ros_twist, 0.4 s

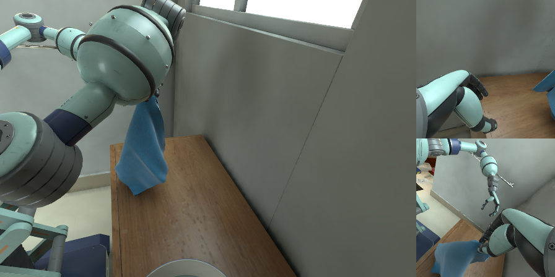R 541 -80 330, 0 0 -100, -9 100 0, 0, tips 19 38 126, 21 55 127, 3 50 127, -12 42 119. L 526 223 175, -1 -64 -77, -100 0 2, 52, tips 15 -13 125, 21 -80 126, 4 -80 125, -12 -81 122. Camera 473 -627 548, 37 76 -53, 92 -37 11

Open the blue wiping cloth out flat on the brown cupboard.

right_twist: {linear: {x: 0.000, y: 0.000, z: 0.000}, angular: {x: 0.00, y: 0.00, z: 0.00}}
right_gripper: {position: 0.000}
right_thumb: {thumb_x: 0.000, thumb_y: 0.000, thumb_z: 0.000}
right_index: {index_x: 0.000, index_y: 0.000, index_z: 0.000}
right_middle: {middle_x: 0.000, middle_y: 0.000, middle_z: 0.000}
right_ring: {ring_x: 0.000, ring_y: 0.000, ring_z: 0.000}
left_twist: {linear: {x: 0.000, y: 0.000, z: 0.000}, angular: {x: 0.00, y: 0.00, z: 0.00}}
left_gripper: {position: 0.052}
left_thumb: {thumb_x: 0.000, thumb_y: 0.000, thumb_z: 0.000}
left_index: {index_x: 0.000, index_y: 0.000, index_z: 0.000}
left_middle: {middle_x: 0.000, middle_y: 0.000, middle_z: 0.000}
left_ring: {ring_x: 0.000, ring_y: 0.000, ring_z: 0.000}
